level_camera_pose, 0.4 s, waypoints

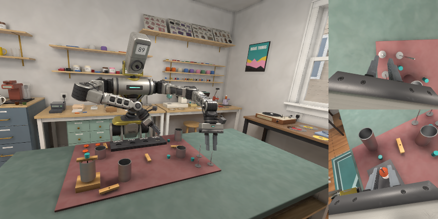R -19 345 894, 66 74 9, 14 0 -99, 24. L 253 337 688, 4 94 -34, -99 -1 -13, 26. Base. Camera 1269, 1 22 98, 100 -6 0
R495586474566574509514500401024 L563584422504594466401499487026 B500500500

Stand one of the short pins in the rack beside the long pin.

R495596474567574509514500401021 L564590419504594466401500487026 B500500501
